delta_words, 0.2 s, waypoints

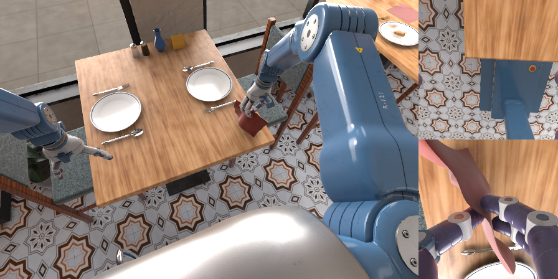R 167 716 541, -16 98 -8, -88 -18 -44, 0, tips 0 -12 144, 12 1 146, -12 10 144. L -383 640 279, 0 100 0, 93 0 37, 126, tips 0 75 145, 12 -74 147, -12 -74 147. Camera 1585, 1 86 50, 100 -1 0

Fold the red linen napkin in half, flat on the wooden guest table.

R right 25 down 2 away 12 tipaway 2 tipright 4 close 1t500505497i500493496m500500499 L right 0 tipaway 0
